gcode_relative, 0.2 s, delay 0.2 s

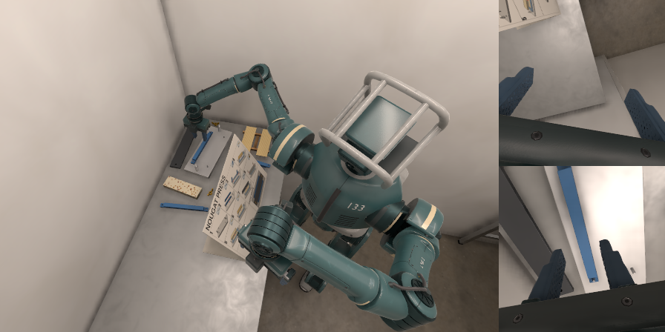R 109 -671 108, 0 0 -100, -36 93 0, 42. L 415 -28 455, 0 0 -100, 0 100 0, 110. Base. Camera 549 47 1073, -41 -37 -83, -67 74 0

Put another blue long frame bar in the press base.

T1 G91 G1 X5.3 Y-3.8 Z7.9 A-1.2 B0.1 C-2.0 S42.2
